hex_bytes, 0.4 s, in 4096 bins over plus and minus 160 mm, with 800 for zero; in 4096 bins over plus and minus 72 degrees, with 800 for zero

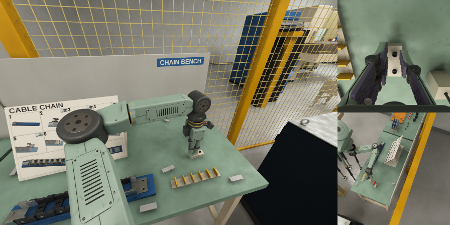R 107 447 403, 0 100 -1, -25 1 97, 19. Base. Head -20 31. Camera 502, 0 52 85, 100 0 0

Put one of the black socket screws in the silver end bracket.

7E980C836800800800D6F800800800800800
